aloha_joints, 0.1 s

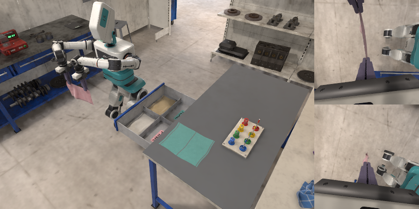R joints 102 32 -83 98 -78 102 -32, 445 -126 1012, 0 0 -100, -98 -18 0, 2. L joints 120 20 -103 97 117 -85 -7, 415 46 1011, 0 0 -100, -98 -17 0, 2. Torso joints 321. Base. Camera 1069 1345 2052, -56 -48 -67, -64 77 -2
[2.087, 0.344, -1.799, 1.699, 2.049, -1.479, -0.120, 0.02, 1.782, 0.561, -1.444, 1.709, -1.355, 1.781, -0.564, 0.02, 0.321, 0.000, 0.000, 0.000]

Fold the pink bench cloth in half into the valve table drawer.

[2.087, 0.345, -1.799, 1.699, 2.049, -1.480, -0.121, 0.01, 1.782, 0.559, -1.444, 1.708, -1.356, 1.782, -0.564, 0.01, 0.321, 0.000, 0.000, 0.007]
